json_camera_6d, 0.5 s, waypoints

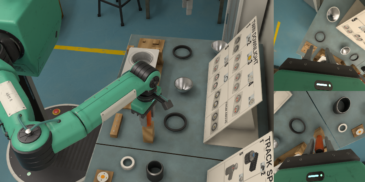R 37 94 1187, 7 67 74, -56 64 -53, 38. L 203 -337 1414, 6 67 74, 21 71 -67, 43. Base. Camera 1868, -6 -67 -74
{"right": {"position": [0.037, 0.094, 1.187], "rotation": [0.825, 0.380, -0.418, -0.561, 0.637, -0.528], "gripper": 0.038}, "left": {"position": [0.203, -0.337, 1.414], "rotation": [0.976, -0.195, 0.100, 0.212, 0.715, -0.667], "gripper": 0.043}, "base": [0.000, 0.000, 0.000]}

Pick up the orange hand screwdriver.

{"right": {"position": [0.038, 0.099, 1.193], "rotation": [0.825, 0.380, -0.419, -0.562, 0.637, -0.528], "gripper": 0.000}, "left": {"position": [0.204, -0.337, 1.415], "rotation": [0.976, -0.195, 0.101, 0.212, 0.715, -0.667], "gripper": 0.043}, "base": [0.000, 0.000, 0.000]}
